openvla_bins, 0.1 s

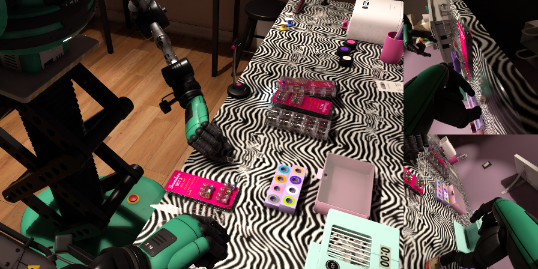R 12 185 548, 57 54 62, 54 -81 22, 40, tips 15 9 125, 15 84 126, 6 43 74, -10 40 66, -22 40 60. L 52 40 849, 79 60 13, 35 -61 71, 10, tips 15 -29 125, 16 -65 126, 7 -44 74, -10 -40 66, -21 -39 60. Camera 614, 0 -75 -66

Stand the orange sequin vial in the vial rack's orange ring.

128 128 128 128 128 128 104 128 128 128 128 128 128 128 128 128 128 128 128 128 128 128 128 129 129 128 128 128 27 128 128 128 128 128 128 128 128 128 128 128 128 128 128 128
